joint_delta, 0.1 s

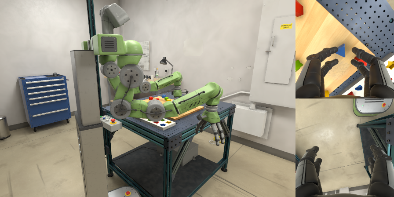R joints 24 -20 90 44 116 152 2, 451 -365 89, 0 0 -100, 0 100 0, 126, tips 18 -74 147, 18 74 147, -18 74 147, -18 -74 147. L joints -3 26 55 25 49 -131 105, 642 157 89, 4 -3 -100, -59 -81 0, 34, tips 18 25 147, 18 -25 146, -18 -25 146, -18 25 147. Torso joints 663. Base. Camera -224 -949 523, 45 86 -25, 89 -46 -1

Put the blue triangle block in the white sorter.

L509506492498493508499500t500500500i500500500m500500500r500500500 B500500500
